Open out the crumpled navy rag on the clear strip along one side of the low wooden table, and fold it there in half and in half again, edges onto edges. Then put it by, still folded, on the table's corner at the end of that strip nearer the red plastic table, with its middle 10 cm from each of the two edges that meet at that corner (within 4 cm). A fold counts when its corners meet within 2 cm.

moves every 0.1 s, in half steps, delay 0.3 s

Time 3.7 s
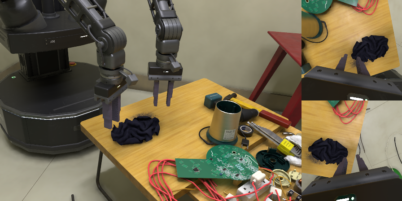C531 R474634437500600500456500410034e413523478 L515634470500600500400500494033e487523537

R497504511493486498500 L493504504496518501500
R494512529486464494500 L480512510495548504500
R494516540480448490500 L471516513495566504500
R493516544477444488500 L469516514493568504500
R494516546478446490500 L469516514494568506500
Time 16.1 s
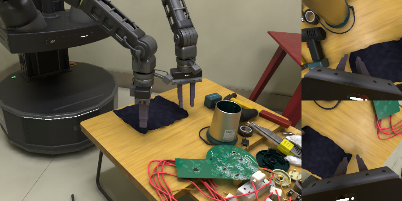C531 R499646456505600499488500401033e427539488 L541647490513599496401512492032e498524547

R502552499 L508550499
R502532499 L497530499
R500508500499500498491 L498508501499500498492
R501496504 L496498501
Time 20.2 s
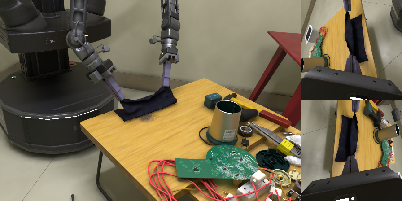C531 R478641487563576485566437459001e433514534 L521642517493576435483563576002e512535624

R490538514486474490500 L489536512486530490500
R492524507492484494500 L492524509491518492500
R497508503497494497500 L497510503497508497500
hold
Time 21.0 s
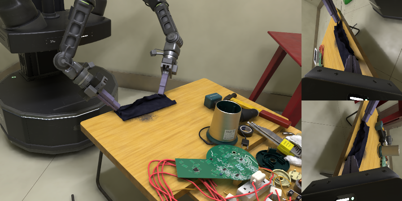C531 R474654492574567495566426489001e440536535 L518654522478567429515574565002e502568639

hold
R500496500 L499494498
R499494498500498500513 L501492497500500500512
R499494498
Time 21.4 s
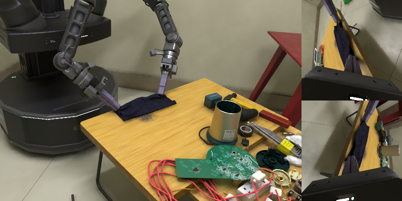C531 R474654492574567495566426489001e440536535 L518654522479567429516574565002e502568639

hold
hold
hold
hold
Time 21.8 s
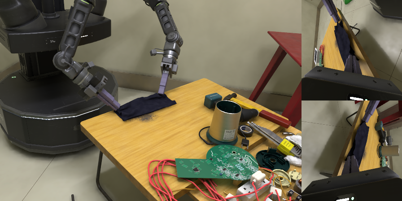C531 R474653491574567496566426490006e440536535 L518653522479567429515574565003e503568639

R496498501 L499498503
R476496503 L505496522
R458490505500502500507 L508490539500498500507
R454470500503506501500 L506468534503492503500
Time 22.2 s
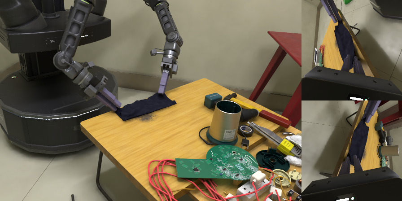C531 R474653491574567496566426490014e440536535 L518653522479567429516574565014e503568639

R459448490505512503511e488454510 L500448515504484507508
R459452471513528508500e483438499 L494456487511464513500
R457468457519540513508 L485476467515446520504
R461478456519540513500 L480484464515446520500
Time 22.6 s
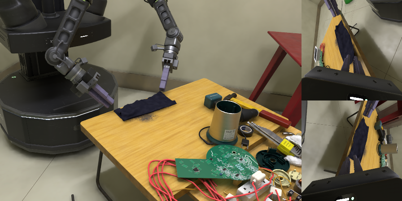C531 R466649491573568494567427487018e440533535 L519649528481568429511574567015e500565643

R465482463516534510500 L483486472512454519500
R468482466514532510504 L490484474512456517500e522368350
R465480461516536512500 L490482469514450519500e501390349
R461478458519540513504 L490482468517444520503e483406352
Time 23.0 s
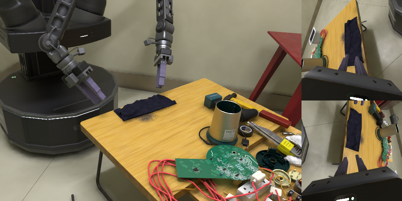C531 R457641482563575483564436457030e435517531 L516643521497574432472564571024e511530623

R456476453521544514500 L487482466517440522500
R453476452522546516505 L483482466518436524500
R454476454522546516500 L478484465520436523500
R455476456521544514500 L475486466520440523500
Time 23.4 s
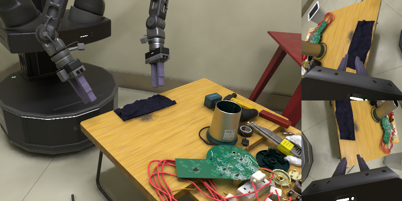C531 R450637474552583478555448435038e429508527 L514640515510580441440552561027e510514600

R458478461519540513504 L477486467517446522504
R468482470514532512500 L479488473514456517500
R472486477514526510500 L479492479513464515500
R474488477513524508504 L481494481511468515500
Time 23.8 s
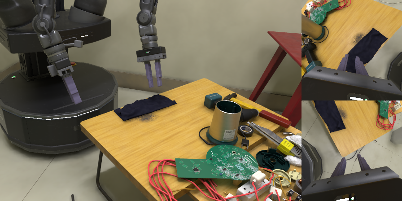C531 R440632464535591477533466412047e414494514 L510637508519589459411533531030e498500574

R476486472509524508500 L481494479511468513500
R477484474509524508500 L483492480510468512500
R474484479511524507500 L489486478507468510500e363520413
R474486479511524507504 L490488480507468510503
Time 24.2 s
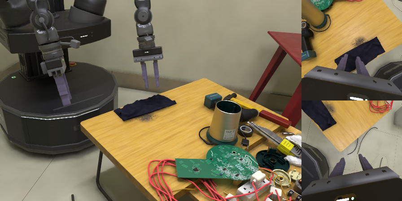C531 R434629458524595481516477404051e393488496 L507635504518594472402520506031e480494556

R471484474514528510500 L485486478511460513500
R462478466519538513505 L478484471517446520505
R456474461523546514500 L473482467518440524500
R456474461523546514500 L473482467518438524500
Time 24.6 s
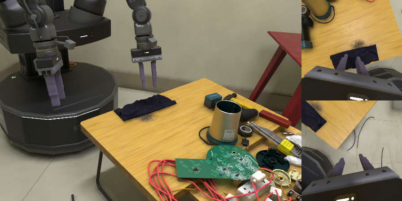C531 R427625452513598485496486401055e376489485 L503632498514598484403510478031e447500535

R469480474516532510500 L480488475512452517500
R486490488508516506500 L488494489507476508500e498522486
R495496497 L496498499501492504500e500510494
hold
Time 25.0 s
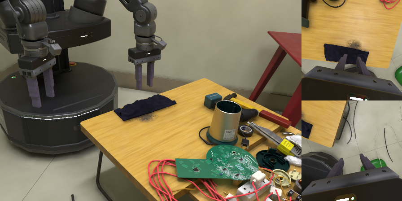C531 R419621444501600499466499406060e371492482 L498629491502600499420501440036e437512527

L501500502
hold
hold
hold
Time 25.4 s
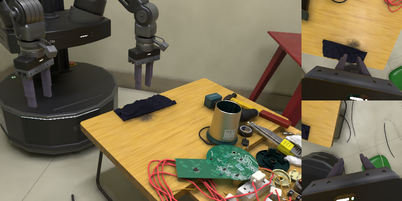C531 R418620444500600500464500407060e371492481 L497629490500600500422500437036e437513526

hold
L501498502
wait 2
L496504501
L465528496499504498500
L434554491500506494500
L421566487499506492500
L421566489499506492500e439536494
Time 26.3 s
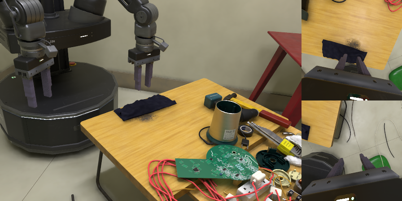C531 R418620444500600500464500407060e371492481 L497630490501600500422500438036e437513526

L430566491499506492500
L445564492500504494500
L471560494499502498500
L493554498
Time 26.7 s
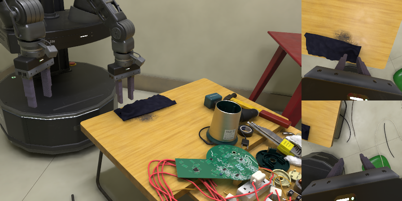C531 R418620444500600500464500407060e371492481 L479644488506600500419505442036e426518525

L503532501
L501508502498500501491
L503500501
L508500504500500500482
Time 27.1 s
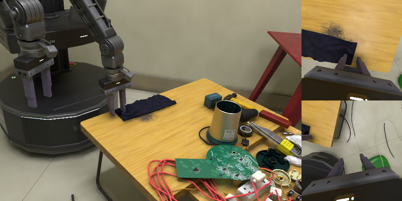C531 R418620444500600500464500407060e371492481 L474657487508600501418507443036e423527522

L511500507
L511500507499500498467e499506498
L509498508
L509498508
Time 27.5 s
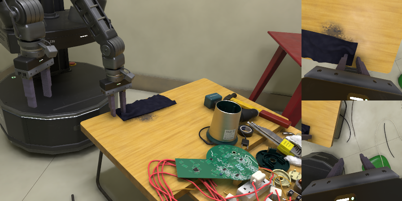C531 R418620444500600500464500407060e371492481 L475657487508600500418506443028e424527522

L508500506
L506500506
hold
hold
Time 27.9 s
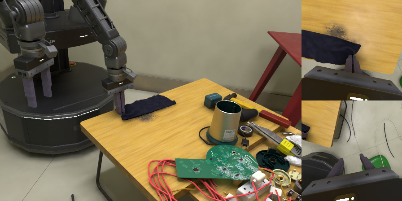C531 R418620444500600500464500407060e371492481 L477657489509600500418507443002e425527522

hold
L511464507493500511500
L522432516487498519500
L531422524486498521500e574418529
L534426527486498523500e573432532
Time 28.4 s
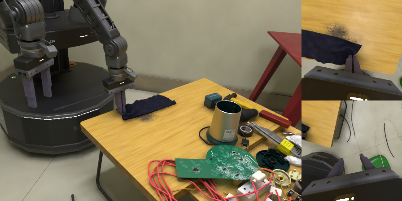C531 R418620444500600500464500407060e371492481 L478657489509600500418507443002e425527522

L539432532484498524500e580442535
L547440536484498524500
L553452542485498526500
L558464545483498526500
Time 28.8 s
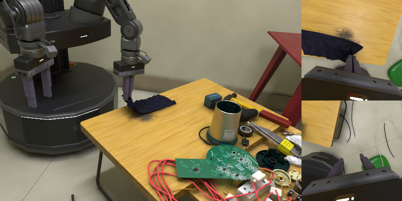C531 R418620444500600500464500407060e371492481 L485640494492599488419486442002e445507530

L561482546483498526500e601506529
L561498546483498526500e601528522
L559516546483498526500e605546521
L556532543483498524500e605562521
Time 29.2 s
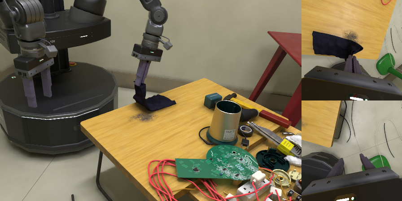C531 R418620444500600500464500407060e371492481 L495631502476594477424467444002e461502536

L550546539483496524500e600578523
L542554533482496522500e597586534
L534556527483498520500e591582549
L526552521486498517500e578574555
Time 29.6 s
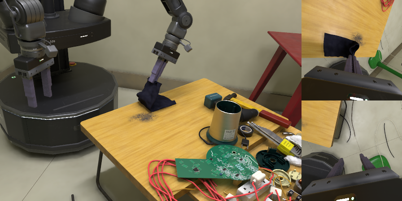C531 R418620444500600500464500407060e371492481 L508635512459585466433447448002e483511541

L520550517490498516500e561570552
L516542512492498513500e545566544
L511526507494498506500e526540530
L503510503e512512517
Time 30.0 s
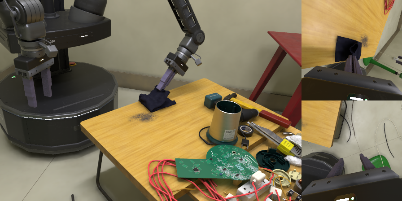C531 R418620444500600500464500407060e371492481 L516647518447572456444431455003e503529550

L500500500500498500500
L498498501
hold
hold
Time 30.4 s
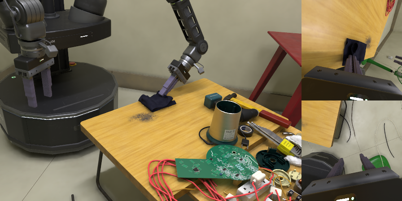C531 R418620444500600500464500407060e371492481 L518653519443567452448426457003e509538558

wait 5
L497496497
L494492495498500501511e502494508
Le505498509
L500498500500500500500
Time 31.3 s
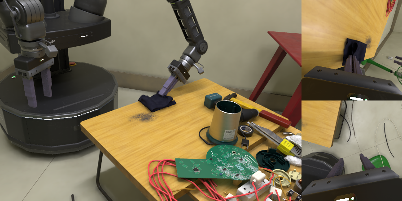C531 R418620444500600500464500407060e371492481 L518653519443567452449426457003e509537558

L500498500
L503498503
L515496514e510504518
L527492525500500500506e517504533
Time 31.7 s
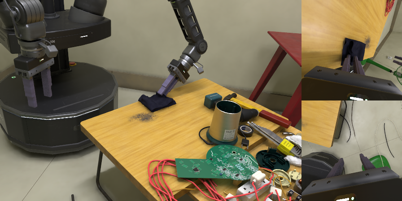C531 R418620444500600500464500407060e371492481 L517653519443567452449425457014e510537559

L529470524e515484541
L524452517503500497500e503460530
L513460502515500481500
L502476485527502464500
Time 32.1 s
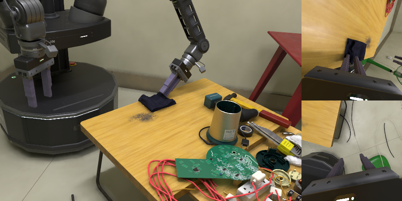C531 R418620444500600500464500407060e371492481 L521651522443567452449425457020e512536565

L499482477530502457500
L501482477532500456500
L500480479534500456500
L500478479534502454500
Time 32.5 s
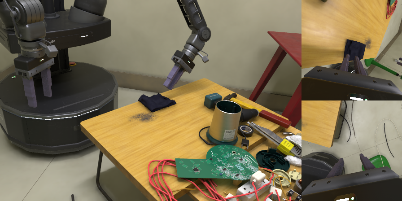C531 R418620444500600500464500407060e371492481 L524644522453579460439438450020e507523562

L502478479532502456500e392462423
L502480480529500459500e391484421
L502486487519500473500
L503492495508500487500
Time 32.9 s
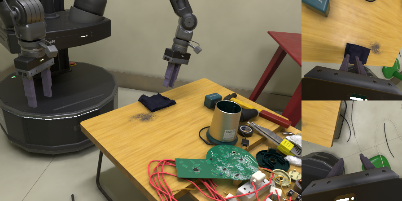C531 R418620444500600500464500407060e371492481 L524640517483597481424475440020e490507551

hold
hold
hold
L489534472500500500534
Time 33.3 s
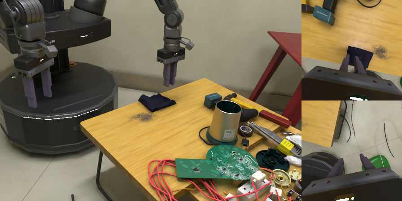C531 R418620444500600500464500407060e371492481 L525637514503600495422499438020e474504540

L483566447502500499540
L486570456
L491556478
L496542493
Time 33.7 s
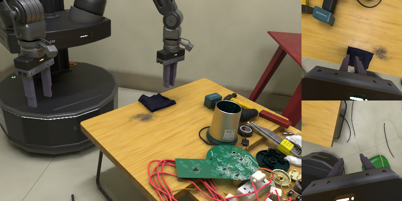C531 R418620444500600500464500407060e371492481 L523643510503600496422500438020e473511535

L492524502
L480494515
L460470525
L436474535501500497500
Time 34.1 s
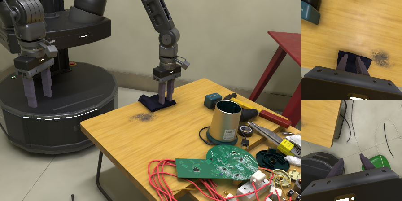C531 R418620444500600500464500407060e371492481 L522653506503600497422501438036e475517532

L425494541503500497500e459466503
L450520528
L483536512502500499512
L502530506
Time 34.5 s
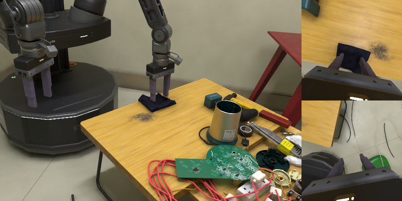C531 R418620444500600500464500407060e371492481 L513650511504600497422501438060e471510534

L509514508500500500524
L511504507
L511502507
L508502506499500503500
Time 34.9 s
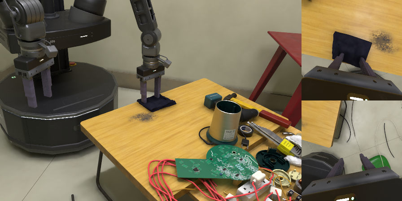C531 R418620444500600500464500407060e371492481 L507656515505600498422503438067e471512533

L509502508497500503500
L521502514
L539502523498500501500
L561502535
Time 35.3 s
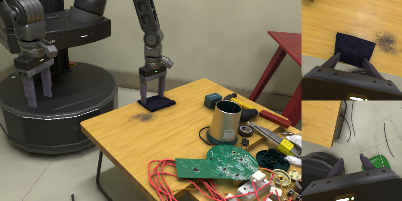C531 R418620444500600500464500407060e371492481 L509657516504600497422501438084e475512535

L580502546
L590502553
L593502557500500500500
L595502556e549526529
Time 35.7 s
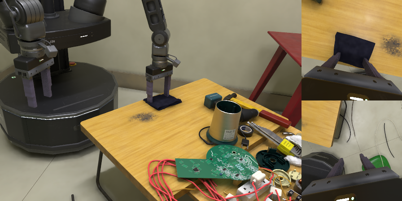C531 R418620444500600500464500407060e371492481 L520657522503600496422500438083e484513540

L595502556
L595502554
L593502557
L593502557
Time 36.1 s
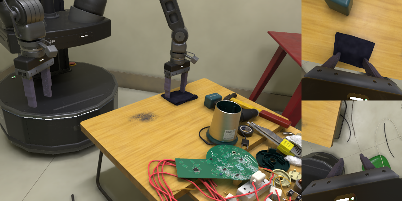C531 R418620444500600500464500407060e371492481 L537657532503600496422500438083e492517545

L590502551
L570502541
L544502528
L523502514
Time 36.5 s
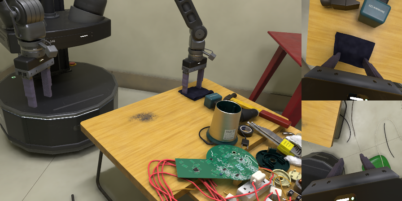C531 R418620444500600500464500407060e371492481 L560657545503600496422500438083e504526555

L510502505
hold
hold
hold
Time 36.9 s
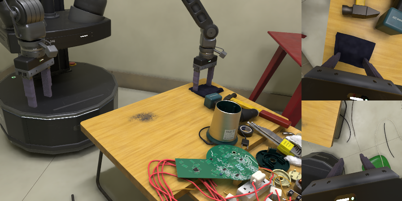C531 R418620444500600500464500407060e371492481 L569657550503600496422500438083e507529558

L498480501
L498456501500500500507e486472494
L499436498
L501428497500500500517
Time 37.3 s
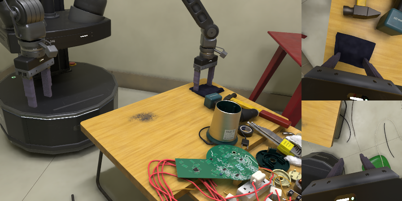C531 R418620444500600500464500407060e371492481 L569657550503600496422500438083e507529558

L501420497
L501418496501500502521
L501418497
L501426497
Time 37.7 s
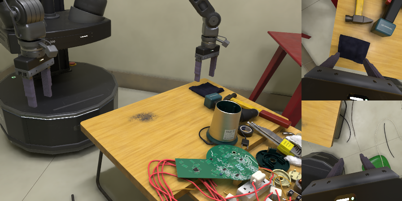C531 R418620444500600500464500407060e371492481 L569643550504600496422500438093e504520558

L500452500
L499480498
hold
hold
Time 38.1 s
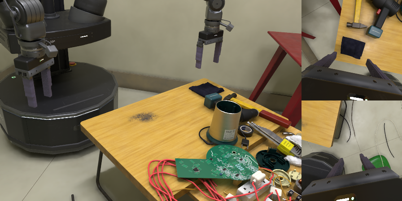C531 R418620444500600500464500407060e371492481 L570626549503600496422500438110e498509560

hold
hold
hold
hold
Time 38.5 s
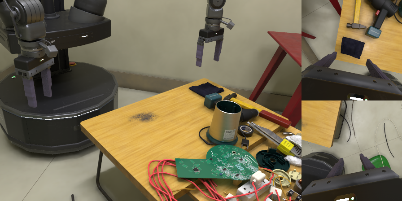C531 R418620444500600500464500407060e371492481 L570625549503600496422500438110e498509560

hold
hold
hold
hold
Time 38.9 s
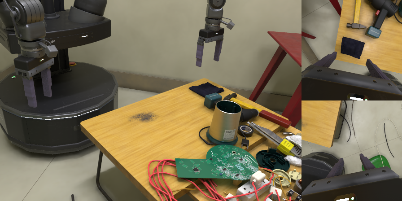C531 R418620444500600500464500407060e371492481 L570625549503600496422500438110e498509560

hold
hold
hold
hold
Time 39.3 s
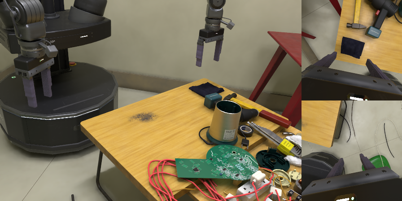C531 R418620444500600500464500407060e371492481 L570625549503600496422500438110e498509560

done
